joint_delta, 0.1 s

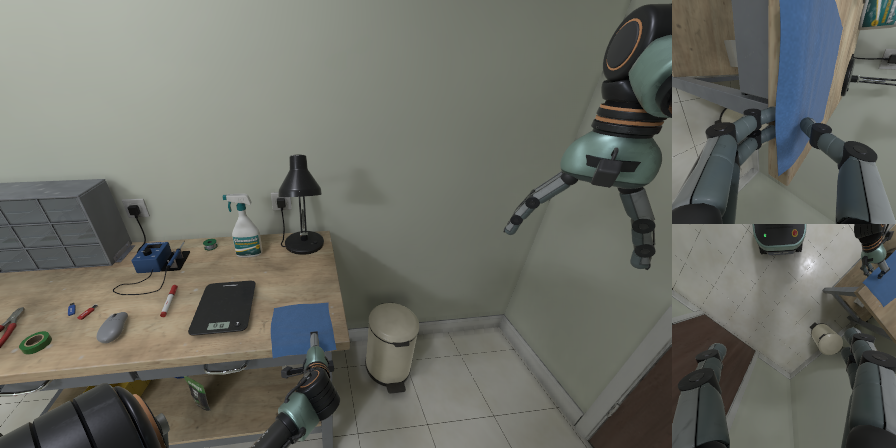R joints 114 -23 3 10 -115 -65, 604 11 1279, 0 0 -100, 0 100 0, 126, tips 0 -75 146, 12 74 147, -12 74 147. L joints -10 11 100 -39 -55 -116, 503 434 792, 60 60 -53, 37 38 85, 24, tips 0 27 146, 12 -14 147, -12 -14 147. Torso joints 714. Camera 125 58 1501, 68 54 -50, 62 -78 0

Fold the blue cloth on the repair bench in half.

R499500503499499500500 L509518518566460462496t500499500i500503500m500505500
